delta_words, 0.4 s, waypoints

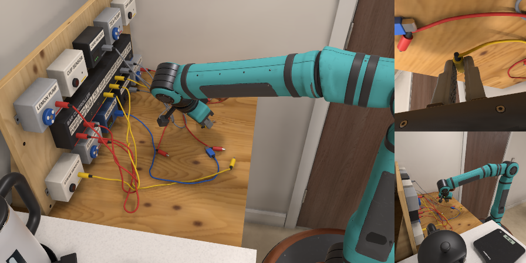R 22 683 847, 42 84 35, -64 1 76, 12. Camera 738, -1 65 76, 100 1 0

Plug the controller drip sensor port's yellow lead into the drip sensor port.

R left 36 up 136 away 83 ccw 28 close 12
